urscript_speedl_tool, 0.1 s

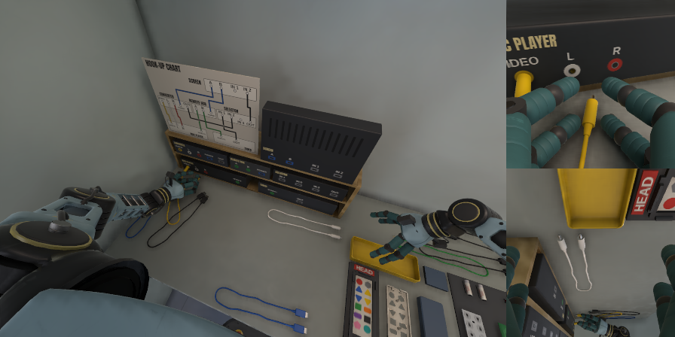R 375 598 255, -47 87 18, -36 0 -93, 112, tips 19 -66 131, 19 66 131, -19 66 131, -19 -66 131. L -255 694 551, 55 30 78, 82 0 -58, 17, tips 19 17 131, 19 -17 131, -19 -17 131, -19 17 131. Base. Head 26 49. Camera 1521, 0 75 66, 100 0 0

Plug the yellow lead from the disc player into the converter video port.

speedl(in_tool([-0.004, 0.002, 0.000, 0.00, 0.00, 0.00]), a=5) # right
rq_move(0) # right
set_thumb([0.000, 0.000, 0.000]) # right
set_index([0.000, 0.000, 0.000]) # right
set_middle([0.000, 0.000, 0.000]) # right
set_ring([0.000, 0.000, 0.000]) # right
speedl(in_tool([0.012, -0.007, 0.004, -0.10, -0.02, 0.02]), a=5) # left
rq_move(215) # left
set_thumb([0.000, 0.000, 0.000]) # left
set_index([0.000, 0.000, 0.000]) # left
set_middle([0.000, 0.000, 0.000]) # left
set_ring([0.000, 0.000, 0.000]) # left
set_base([0.000, 0.000, 0.00])
set_head([0.00, 0.00])
